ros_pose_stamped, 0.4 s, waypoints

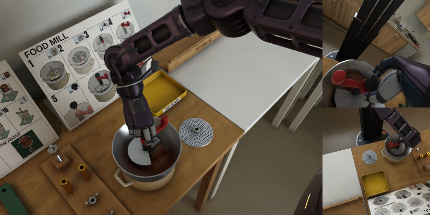R 464 -41 208, -1 0 -100, -88 47 0, 46, tips 13 10 105, 20 68 106, 5 68 106, -9 34 55, -18 33 50. Base. Camera 189 223 804, 39 -47 -79, -77 -64 0
pose: {position: {x: 0.4644, y: -0.0412, z: 0.2081}, orientation: {x: 0.516, y: -0.856, z: 0.000, w: 0.003}}
gripper: {position: 0.0459}
thumb: {thumb_x: 0.0131, thumb_y: 0.0099, thumb_z: 0.1048}
index: {index_x: 0.0203, index_y: 0.0685, index_z: 0.1056}
middle: {middle_x: 0.0049, middle_y: 0.0685, middle_z: 0.1058}
ring: {ring_x: -0.0087, ring_y: 0.0336, ring_z: 0.0552}
little: {little_x: -0.0177, little_y: 0.0331, little_z: 0.0500}
base: {forward: 0.0000, left: 0.0000, turn_left: 0.000}

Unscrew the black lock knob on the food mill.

pose: {position: {x: 0.4643, y: -0.0422, z: 0.2076}, orientation: {x: 0.117, y: -0.993, z: -0.001, w: 0.000}}
gripper: {position: 0.0455}
thumb: {thumb_x: 0.0131, thumb_y: 0.0102, thumb_z: 0.1048}
index: {index_x: 0.0203, index_y: 0.0683, index_z: 0.1056}
middle: {middle_x: 0.0049, middle_y: 0.0689, middle_z: 0.1057}
ring: {ring_x: -0.0087, ring_y: 0.0339, ring_z: 0.0547}
little: {little_x: -0.0173, little_y: 0.0331, little_z: 0.0503}
